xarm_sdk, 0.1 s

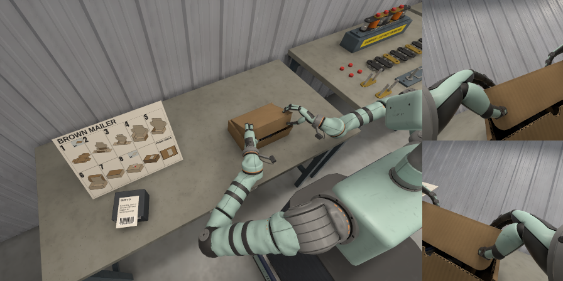R 482 -90 136, 54 60 -60, 74 0 67, 45, tips 13 11 104, 18 68 105, 4 68 105. L 479 95 137, 54 -59 -60, -74 -1 -67, 44, tips 13 -11 104, 18 -67 106, 3 -68 105. Base. Camera 60 495 896, 51 -24 -83, -45 -89 -2
right.set_servo_cartesian([482.3, -90.2, 136.1, 131.5, -26.2, 116.8])
right.set_gripper_position(470)
right.move_thumb(12.5, 10.9, 104.1)
right.move_index(18.1, 67.9, 105.1)
right.move_middle(3.9, 68.2, 105.0)
left.set_servo_cartesian([479.5, 95.4, 137.0, -131.6, -26.2, -116.0])
left.set_gripper_position(465)
left.move_thumb(12.6, -11.1, 104.4)
left.move_index(18.1, -67.2, 105.5)
left.move_middle(3.3, -68.4, 105.1)
base.move(0.0, 0.0, 0.0)

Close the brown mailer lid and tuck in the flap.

right.set_servo_cartesian([475.7, -89.5, 122.9, 129.1, -24.0, 117.3])
right.set_gripper_position(453)
right.move_thumb(10.7, 12.1, 103.8)
right.move_index(18.2, 67.7, 105.0)
right.move_middle(3.0, 66.4, 104.5)
left.set_servo_cartesian([471.9, 96.5, 123.8, -129.4, -24.6, -115.9])
left.set_gripper_position(458)
left.move_thumb(13.0, -11.4, 105.2)
left.move_middle(3.3, -67.2, 104.7)
base.move(0.1, 0.0, 0.0)
